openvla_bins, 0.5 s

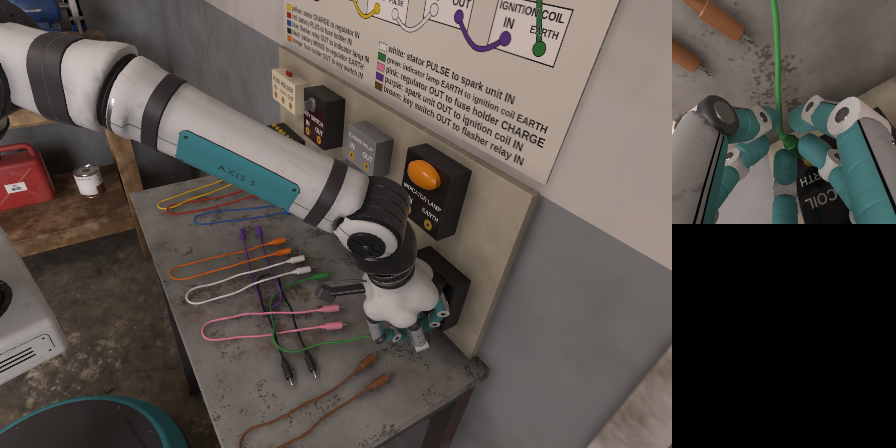R 112 152 631, 29 63 72, 80 -57 19, 22, tips 0 -19 147, 18 -6 146, 11 16 147, -10 16 147, -18 -6 147. Base. Camera 553, 5 -80 -59

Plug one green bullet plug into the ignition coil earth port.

130 127 129 127 127 129 29 128 128 128 128 128 128 128 128 128 127 128 128 128 128 128 128 128 128
